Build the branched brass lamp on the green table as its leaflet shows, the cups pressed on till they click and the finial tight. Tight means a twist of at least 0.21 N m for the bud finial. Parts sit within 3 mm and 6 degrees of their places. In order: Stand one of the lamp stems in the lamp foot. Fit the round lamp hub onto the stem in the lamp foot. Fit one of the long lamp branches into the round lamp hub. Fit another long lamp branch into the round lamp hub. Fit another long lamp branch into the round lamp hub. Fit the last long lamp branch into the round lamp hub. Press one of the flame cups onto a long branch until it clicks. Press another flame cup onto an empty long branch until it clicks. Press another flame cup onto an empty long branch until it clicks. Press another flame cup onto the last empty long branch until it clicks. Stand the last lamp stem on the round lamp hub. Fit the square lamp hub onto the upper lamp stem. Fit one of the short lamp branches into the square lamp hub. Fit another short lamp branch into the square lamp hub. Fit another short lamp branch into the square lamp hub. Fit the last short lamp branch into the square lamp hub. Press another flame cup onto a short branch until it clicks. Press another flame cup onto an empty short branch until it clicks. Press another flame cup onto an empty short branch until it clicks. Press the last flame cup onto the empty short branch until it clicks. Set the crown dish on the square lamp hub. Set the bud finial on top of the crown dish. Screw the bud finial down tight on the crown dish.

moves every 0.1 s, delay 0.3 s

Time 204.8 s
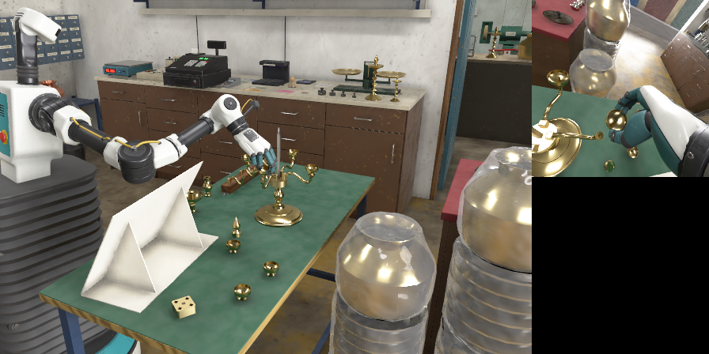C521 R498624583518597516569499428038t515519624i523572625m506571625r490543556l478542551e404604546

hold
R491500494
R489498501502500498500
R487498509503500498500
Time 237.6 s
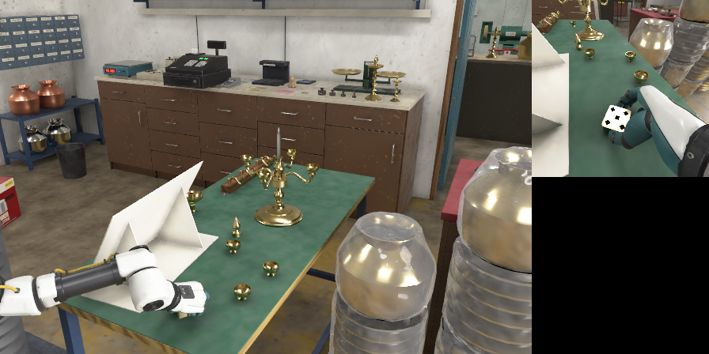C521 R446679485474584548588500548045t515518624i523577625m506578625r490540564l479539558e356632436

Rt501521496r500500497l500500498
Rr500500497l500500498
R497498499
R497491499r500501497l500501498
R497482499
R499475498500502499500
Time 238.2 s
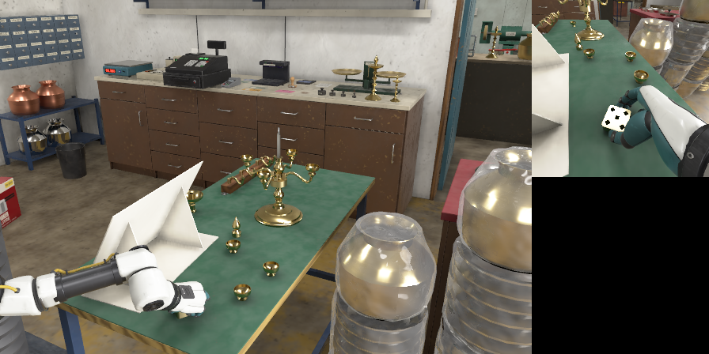C521 R446679485474584548588500548044t515518624i524577625m507577625r490540560l479540554e356632436

R499471497500505499500t503521495r499501499l500501499
R502463495500509499500
R506456492500513499500
R509452490500515500500r500502499
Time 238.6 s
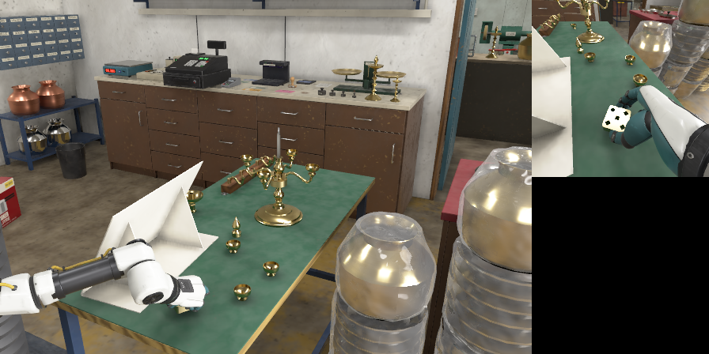C521 R446672485475584548589500546044t514518624i523576625m507577625r490541557l479541552e355627431

R509452489500514500500
R510451489500515500500
R510451488499516500500
R510449488500516499500
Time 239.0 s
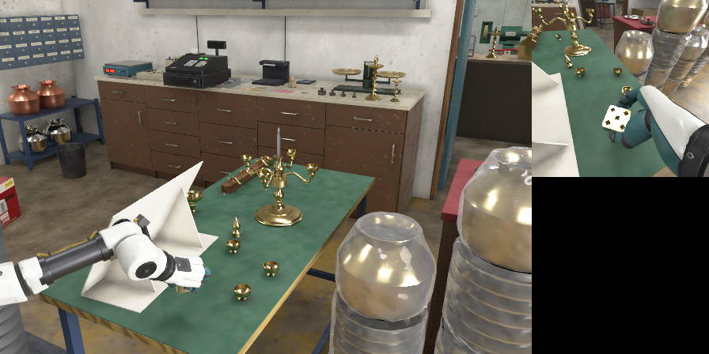C521 R450654483484584552595500530044t514518624i523576625m507577625r490542556l478541551e356615422

R509449488500516499500
R509449488500516500500
R510449489500516500500
R510450490500515499500
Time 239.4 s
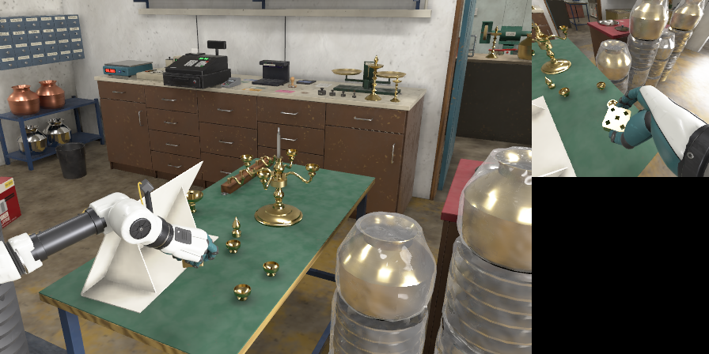C521 R457634479496584554600500508044t514518624i523576625m507577625r490543556l478541551e357605419

R510452492500515499500
R510453493500514500500
R510454494500514500500
R509455494500513500500
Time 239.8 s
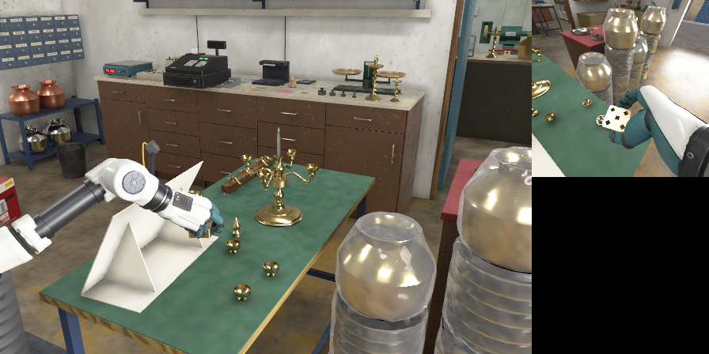C521 R463615475507584553599500488044t514518624i523576625m507577625r490543556l478541551e362607424

R508460495500512500500
R506468497500510500500
R503478499499506500500
R500489500499503499500
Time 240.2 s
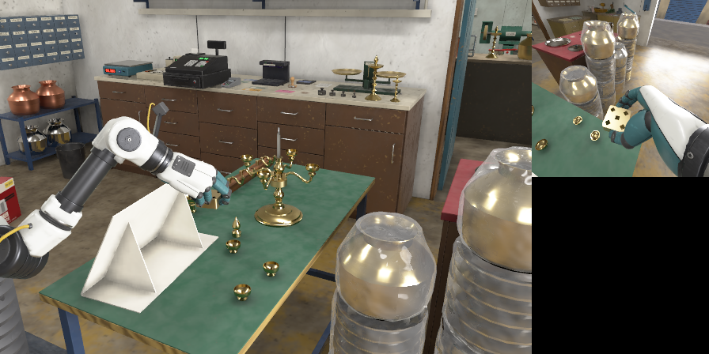C521 R469593470519584551594500465044t514518624i523576625m507577625r490543556l478541551e377608448

hold
R497500500
hold
hold
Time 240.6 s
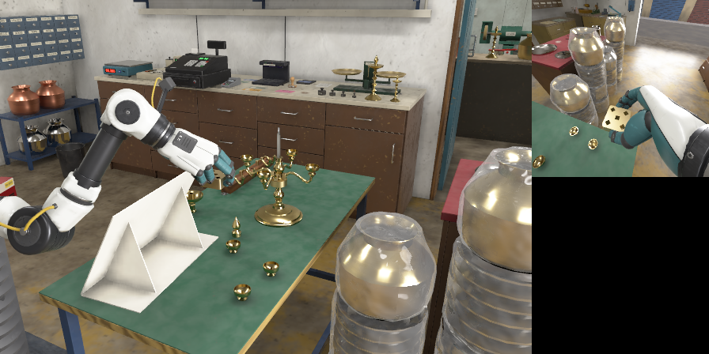C521 R472585470523584549590500457044t514518624i523576625m507577625r490543556l478541551e381605455

hold
R496499501
Rt504521495m499489497
hold
hold
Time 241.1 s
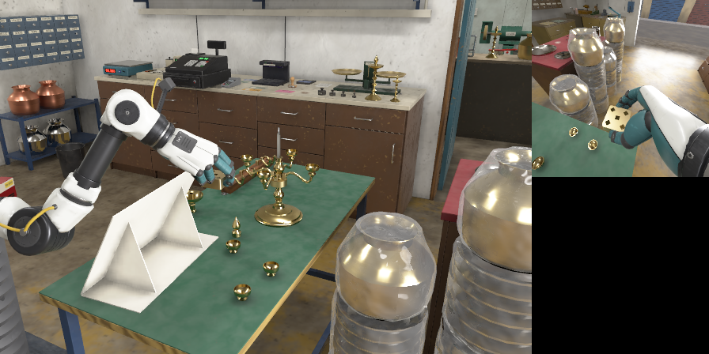C521 R472585470524584549590499457044t514518624i523576625m507577625r490543556l478541551e381605455

B502502500
B507509500
B514518500
Rt501521496 B522527500
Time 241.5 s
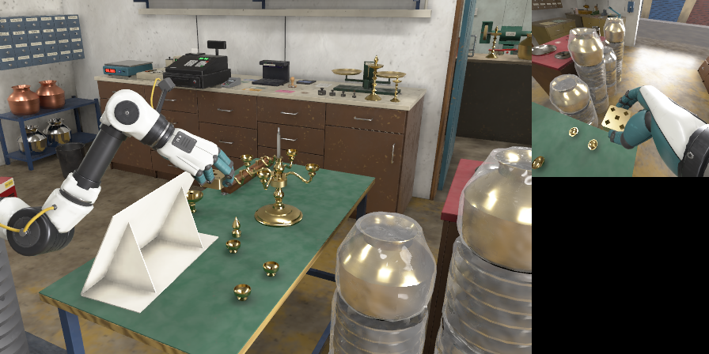C521 R472586470524584549590499457044t516518624i523577625m506577625r490543556l478541551e381605455

B528535500
R497499503 B534543500
B537547500
B540550499
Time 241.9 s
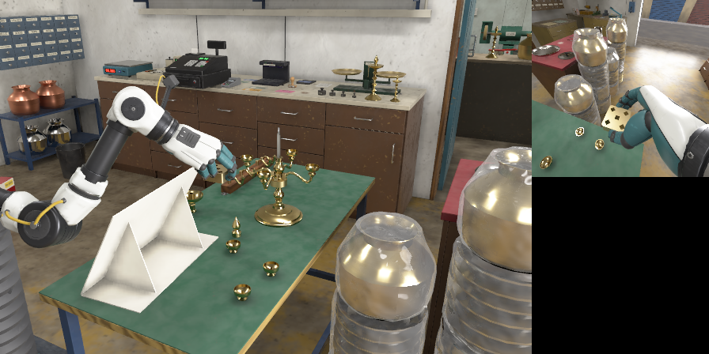C521 R473585484524584549590499457044t515518624i523576625m506577625r490543556l478541551e382605470

B541551500
B540550500
B537547500
B534542500
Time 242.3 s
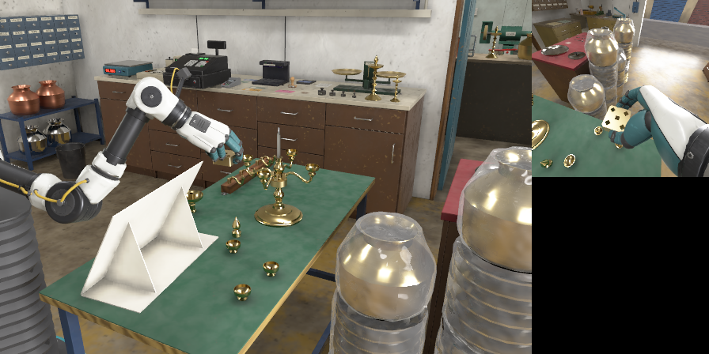C521 R475585507524584549590499457044t515518624i523576625m506577625r490543556l478541551e384605489

B528535500
B522528500
B516520500
B508510500
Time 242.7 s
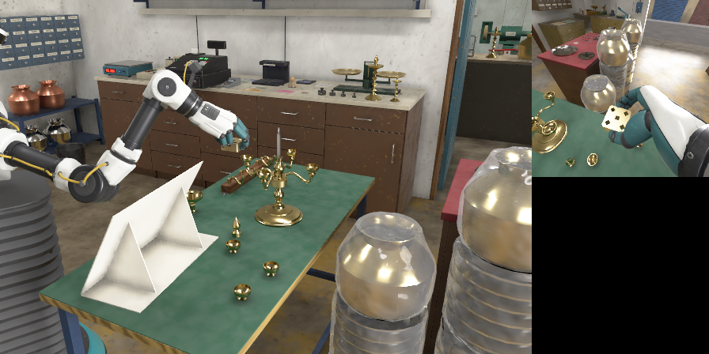C521 R477585533524584548590499457044t515518624i523576625m506577625r490543556l478541551e386605514

B504504500
B507504500
B513508500
R498499507500500500500 B520512500
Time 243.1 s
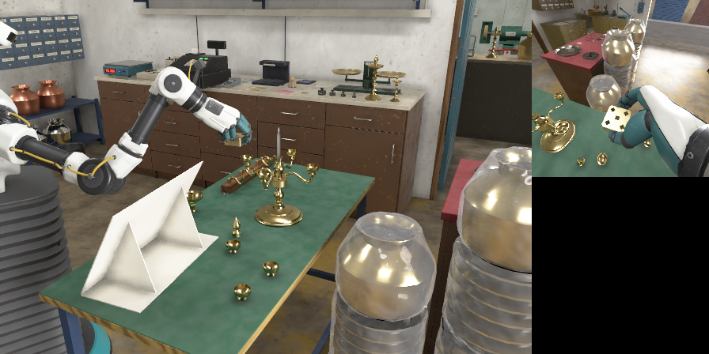C521 R478585541524584549590499457044t515518624i523576625m506577625r490543556l478541551e387605526

R498499508 B527517500
B532520500
B537523500
B540525500
